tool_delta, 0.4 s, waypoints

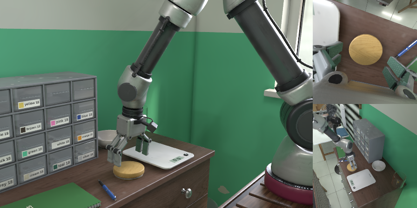R -80 404 961, -8 99 7, -65 0 -76, 112. Camera 460, 1 23 97, 100 -2 0

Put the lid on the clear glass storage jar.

R506501535
